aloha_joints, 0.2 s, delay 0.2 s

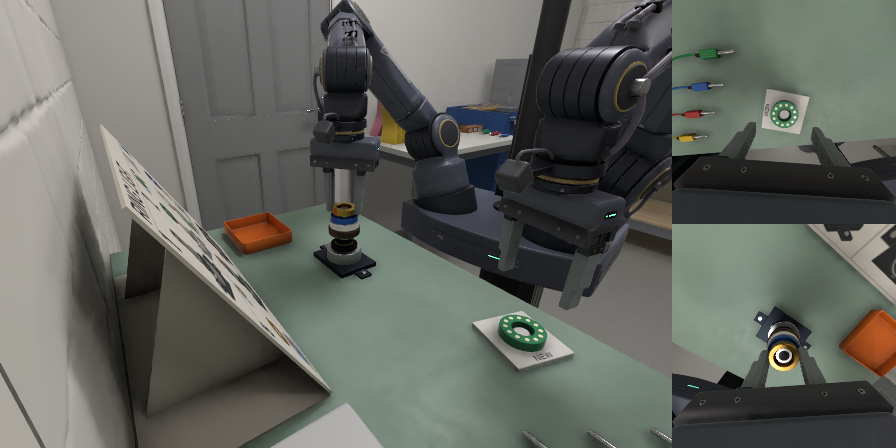R joints 11 35 42 94 -43 75 -164, 464 -117 997, 0 -1 -100, 50 -87 1, 41. L joints -10 22 -3 102 -22 61 -2, 442 203 983, -1 0 -100, -35 -94 0, 79. Torso joints 505. Base. Camera 875 302 1223, -62 -67 -41, -73 68 0
[-0.174, 0.376, -0.053, 1.777, -0.377, 1.070, -0.030, 0.72, 0.184, 0.614, 0.739, 1.641, -0.742, 1.315, -2.866, 0.37, 0.505, 0.000, 0.000, 0.000]

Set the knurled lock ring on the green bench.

[-0.174, 0.375, -0.053, 1.778, -0.377, 1.069, -0.031, 0.72, 0.182, 0.611, 0.741, 1.638, -0.738, 1.320, -2.867, 0.33, 0.505, 0.000, 0.000, 0.000]
